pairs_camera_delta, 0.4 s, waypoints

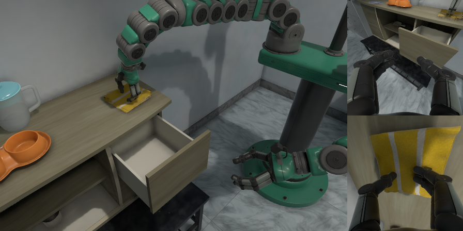R -193 -88 1028, -20 62 76, 74 60 -29, 34, tips 0 -27 145, 12 25 146, -12 24 146. L 185 157 718, -90 20 39, 20 -62 76, 50, tips 0 34 146, 12 -33 146, -12 -33 147. Camera 1407, -2 -77 -64

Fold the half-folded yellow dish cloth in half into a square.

R: position x=+12 y=+8 z=-7 rotation rx=+0.0 ry=+0.1 rz=+0.3 grip=+2 thumb thumb_x=+0 thumb_y=+0 thumb_z=+0 index index_x=+0 index_y=+1 index_z=+0 middle middle_x=+0 middle_y=+3 middle_z=+1 | L: position x=-1 y=-1 z=+0 rotation rx=+0.0 ry=-0.5 rz=+0.0 grip=-1 thumb thumb_x=+0 thumb_y=-1 thumb_z=+0 index index_x=+0 index_y=+0 index_z=+0 middle middle_x=+0 middle_y=-1 middle_z=+0
